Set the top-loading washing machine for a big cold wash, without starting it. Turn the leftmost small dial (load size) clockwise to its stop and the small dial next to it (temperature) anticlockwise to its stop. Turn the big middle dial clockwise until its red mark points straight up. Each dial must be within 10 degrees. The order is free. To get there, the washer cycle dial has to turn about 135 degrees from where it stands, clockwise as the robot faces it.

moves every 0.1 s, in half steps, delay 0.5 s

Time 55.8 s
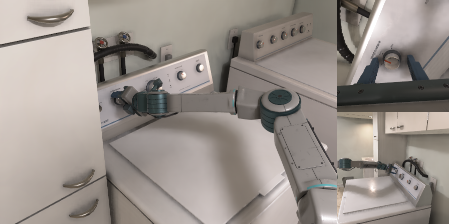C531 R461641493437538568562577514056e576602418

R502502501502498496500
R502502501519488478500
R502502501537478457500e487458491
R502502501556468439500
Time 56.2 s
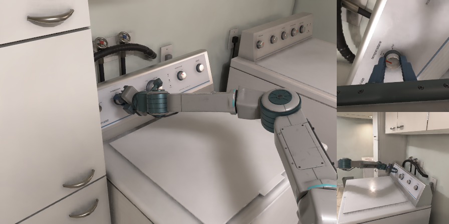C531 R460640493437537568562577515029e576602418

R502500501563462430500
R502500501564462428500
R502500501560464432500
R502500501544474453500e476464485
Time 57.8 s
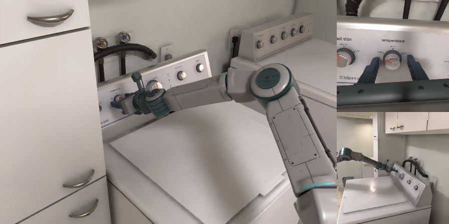C531 R461640493437537568569487571056e567582412

R452496442520488477500
R439502449520488477500e439476478
R435504460519488478500e437490482
R444508481517490482500
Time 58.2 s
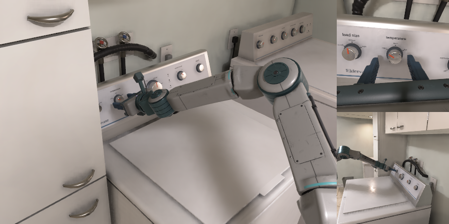C531 R463638487437537568567482572056e570578411

R455510498512492486500
R470512513
R478512520
R488508514
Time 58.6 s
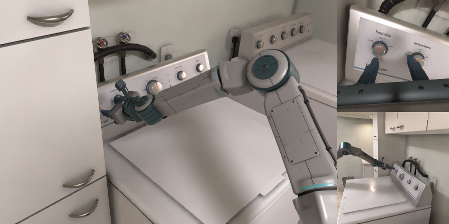C531 R453637476437538568557462573056e561571406

R495504504502500501500
R500500500
R500500500500500500469
hold
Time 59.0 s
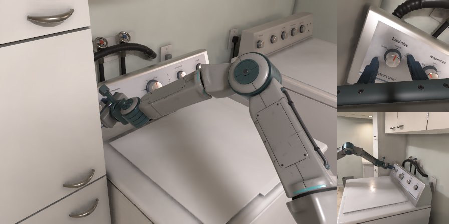C531 R444639476437538568550452573056e551572404

hold
hold
R500500500496502503500
R502500501482512520500
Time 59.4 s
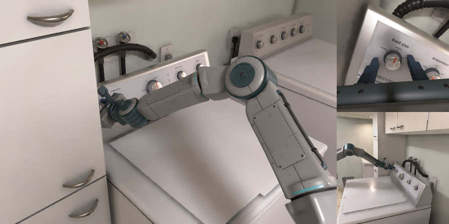C531 R443640477437537568550452572056e549575405

R500500500464522542500e526528523
R500500500447532560500
R500500500438538568500e540556535
R500502500435538569500
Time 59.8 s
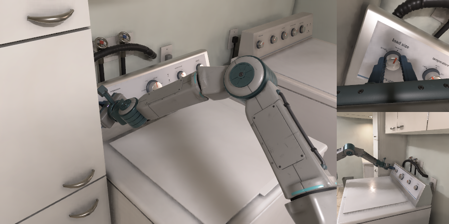C531 R443640477437538568550452572030e549574405

R500502500440534563500e536566531
R500502500459524546500
R500502500476514528526
R500502500490506510500
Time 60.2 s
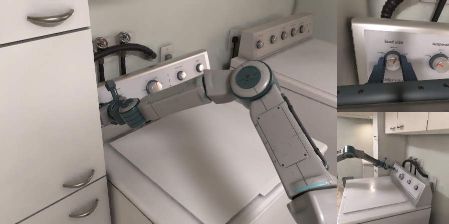C531 R443640477437537568572494569030e553579408

R500500500496502503500
hold
hold
hold
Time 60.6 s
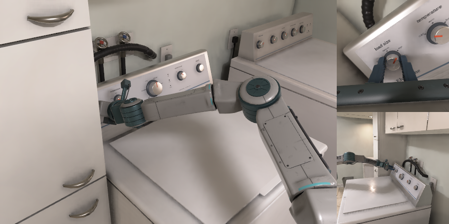C531 R443640477437537568577545546034e561591414

R517490482500500500515
R537478461500500500540
R559466441500500500540e566456492
R569462433500500500522e575452488
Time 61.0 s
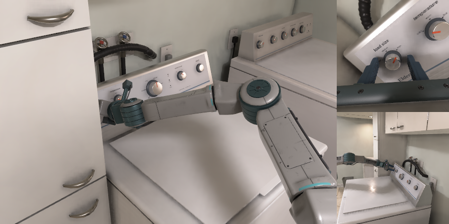C531 R443640477437538568576549543056e561593415

R576460432e580448482
R577458435e577446476
R564466446e564456475
R544476460e543468480
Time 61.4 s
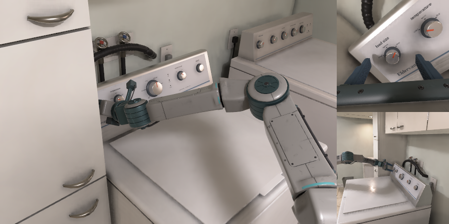C531 R448637472437538568576549543097e565590415

R522490480
hold
hold
hold
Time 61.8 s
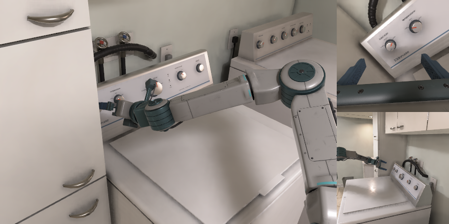C531 R464629458437537568576549543110e581579411

hold
hold
hold
hold
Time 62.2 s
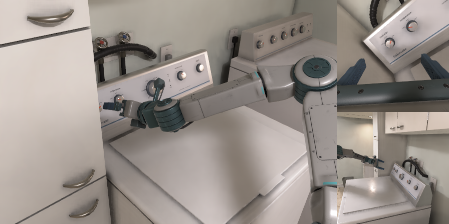C531 R468627454437537568576549543110e587575409

hold
hold
hold
hold
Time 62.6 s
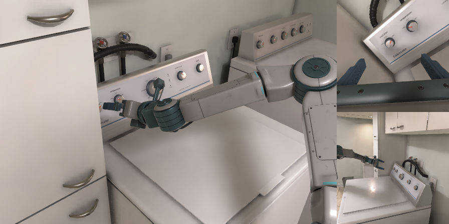C531 R468627454437538568576549543110e587575409

hold
hold
hold
hold
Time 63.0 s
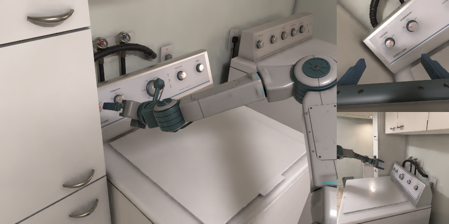C531 R468627454437538568576549543110e587575409

hold
hold
hold
hold
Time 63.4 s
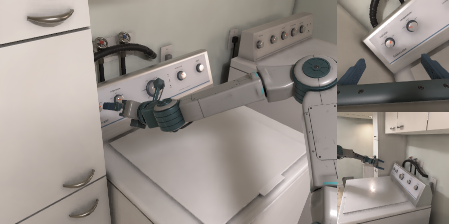C531 R468627454437538568576549543110e587575409

done
